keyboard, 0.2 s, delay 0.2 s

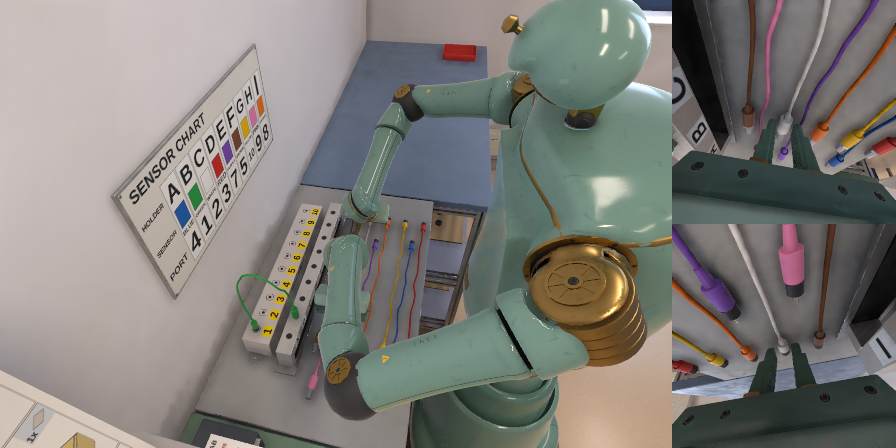R 62 812 807, 14 81 57, -97 0 24, 21. L -31 814 432, -10 91 -41, 97 0 -24, 21. Base. Camera 836, -3 72 70, 100 5 0

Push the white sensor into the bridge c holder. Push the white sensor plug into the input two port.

-
